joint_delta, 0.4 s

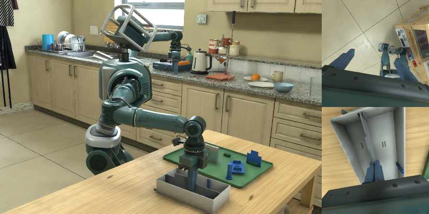R joints 100 101 -101 78 -92 88 17, 278 -672 43, 0 0 -100, 64 77 0, 2. L joints 2 121 24 117 129 -95 35, 316 333 269, 0 0 -100, 0 -100 0, 110. Torso joints 355. Base. Camera 90 -1708 599, 7 96 -26, 100 -6 3

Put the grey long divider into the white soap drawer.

R499502498503500497502511 L501499500500500499500500 B500500500
